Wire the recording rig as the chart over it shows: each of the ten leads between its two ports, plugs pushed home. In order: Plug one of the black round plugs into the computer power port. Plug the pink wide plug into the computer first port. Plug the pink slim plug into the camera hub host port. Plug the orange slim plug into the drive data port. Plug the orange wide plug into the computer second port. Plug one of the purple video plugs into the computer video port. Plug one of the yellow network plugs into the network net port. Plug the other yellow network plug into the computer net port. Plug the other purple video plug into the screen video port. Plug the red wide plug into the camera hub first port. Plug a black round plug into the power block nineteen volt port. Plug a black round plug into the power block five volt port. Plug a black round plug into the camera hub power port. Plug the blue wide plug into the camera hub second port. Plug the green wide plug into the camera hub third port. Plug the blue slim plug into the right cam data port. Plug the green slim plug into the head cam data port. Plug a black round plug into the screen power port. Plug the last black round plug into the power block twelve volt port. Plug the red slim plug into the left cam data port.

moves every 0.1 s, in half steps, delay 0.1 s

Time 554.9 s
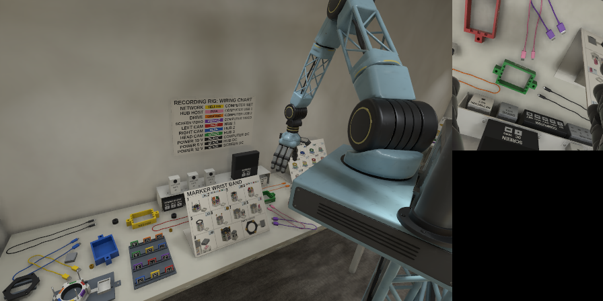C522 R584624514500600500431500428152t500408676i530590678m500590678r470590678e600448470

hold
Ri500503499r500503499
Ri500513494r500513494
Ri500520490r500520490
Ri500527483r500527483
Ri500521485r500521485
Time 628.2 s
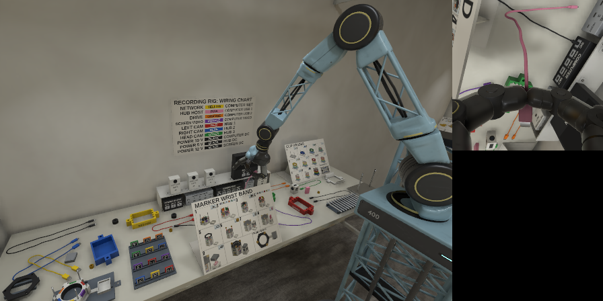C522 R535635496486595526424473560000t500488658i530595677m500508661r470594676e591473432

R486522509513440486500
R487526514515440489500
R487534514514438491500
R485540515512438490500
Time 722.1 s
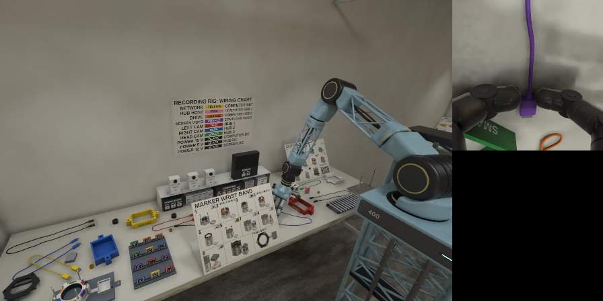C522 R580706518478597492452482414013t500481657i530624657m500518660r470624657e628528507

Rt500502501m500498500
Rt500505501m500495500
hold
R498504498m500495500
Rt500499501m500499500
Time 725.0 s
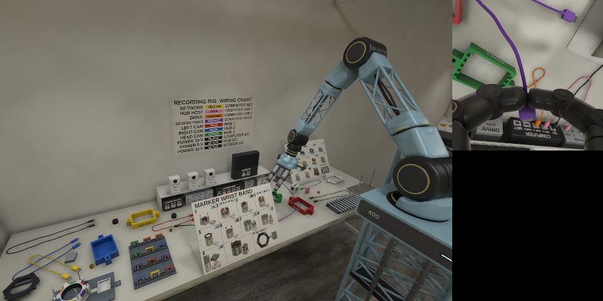C522 R581655520477597495434481427000t500486657i530609669m500509659r470608669e631486480

R499404504492552498500i500493504r500492504
R499418504490560498500t500504498m500495498r500494503
R499426504490564498500i500495503r500494503
R499432506490568500500i500495502
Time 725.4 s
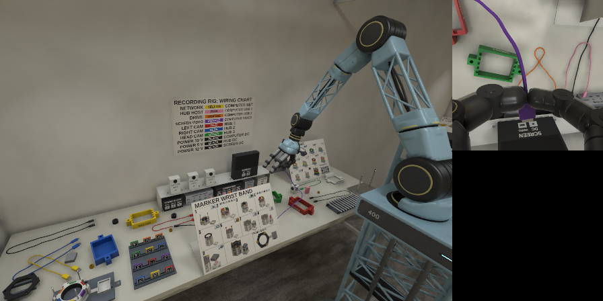C522 R580633521477597499412479457000t500487658i530602673m500509659r470600674e630472462

R499434506492568500500
R499436506491568502500
R499436506491568504500i500497501r500498501
R499434506493568505500
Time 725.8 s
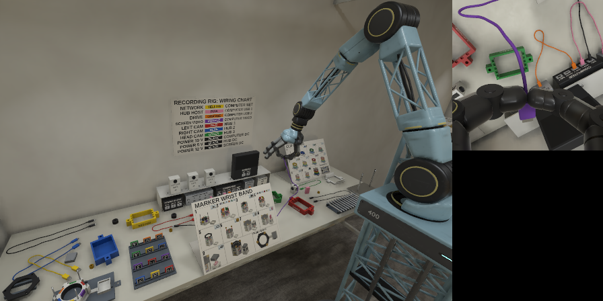C522 R580621522477597504403477501000t500487658i530597675m500509660r470596676e627465448

R499432506495568505500
R497434503495570505500
R499436504495568505500
R497438503496566507500
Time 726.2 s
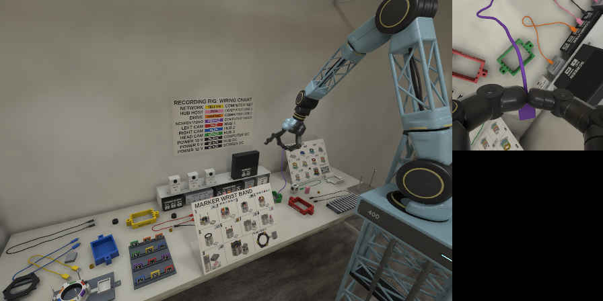C522 R580605523477597512421474555000t500487658i530595676m500509660r470595677e626460435

R497438503496564507500
R497440503499560506500
R497440503499558506500
R487444501501556506500
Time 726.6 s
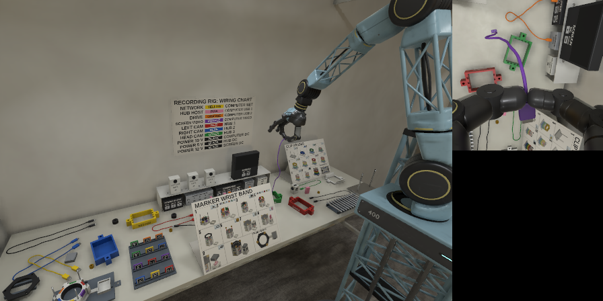C522 R579591524479596520457473586000t500487658i530595676m500509660r470595677e628456424

R470452496501550504500
R442464486501538504500
R414478480502524502500
R397492474500512500500
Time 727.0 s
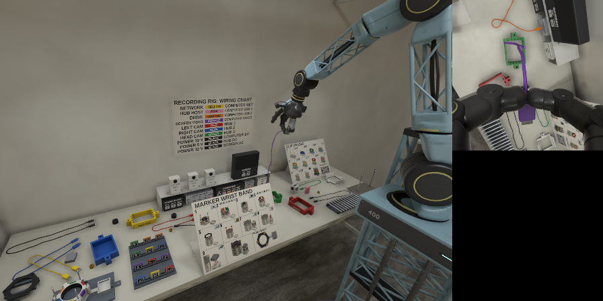C522 R573581523484595527492471595000t500487658i530595676m500509660r470595677e627454416

R388500470
R385508465
R383510465
R382512467i500501500r500501499
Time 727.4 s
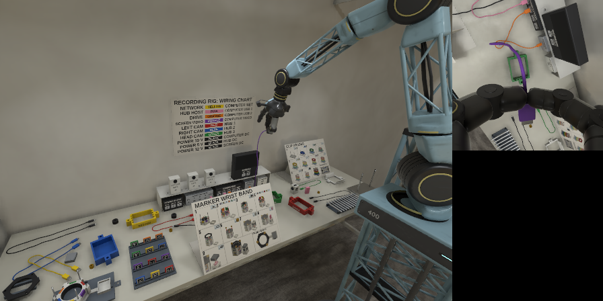C522 R550580517485595528497472596000t500487658i530595676m500509660r470595677e617457415

R384514469t500503499i500502499m500496498r500502499
R392516471t500502499i500506497m500498499r500506497
R398514472i500509496r500510495
R404512471i500510495r500510495
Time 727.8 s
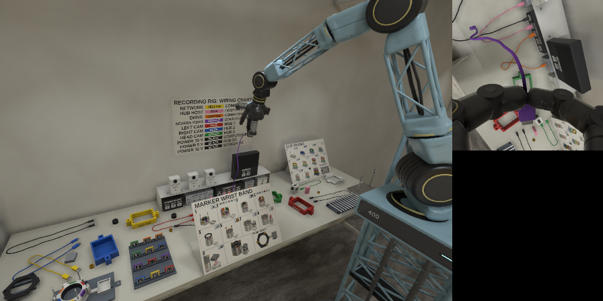C522 R525583510486595528497472596000t500487658i530597675m500509660r470597675e602462414

R412510471i500508496r500508495
R418508472
R423506475i500503498r500504498
R431508479
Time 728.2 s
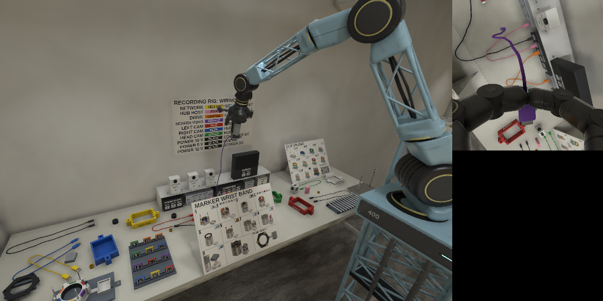C522 R506586504486595528497472596000t500487658i530608670m500509660r470607670e590469412

R438514485
R455516488
R480508496i500501499r500501499
R498500500
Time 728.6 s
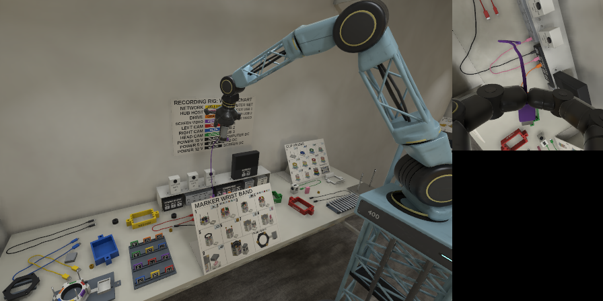C522 R493588500486595528497471596000t500487658i530609669m500509660r470610669e582474412

hold
hold
R491522496
R485542493502500500500
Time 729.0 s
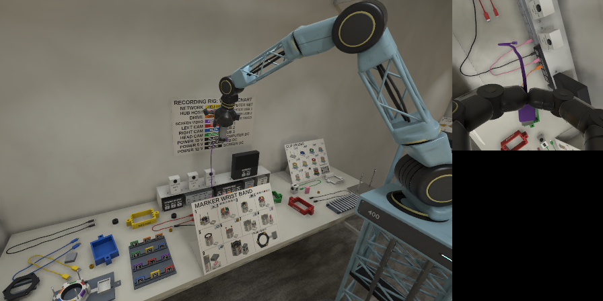C522 R492588500485595528497471596000t500487658i530610668m500509660r470611668e582474412

R497558493
R519566496
R545570499m500497499r500499501
R561574501t500503499i500499501r500498501
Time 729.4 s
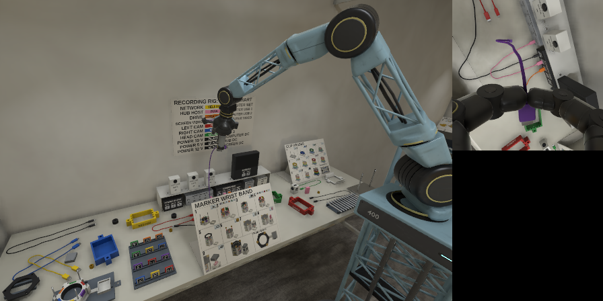C522 R491598499485595529497471596000t500487658i530610668m500509660r470611667e577477412

R569576501t500503498i500497502m500496498r500496502
R575574502i500494504r500496502
R580574501t500504498i500493504m500495497r500493504
R582572501i500493504r500492505
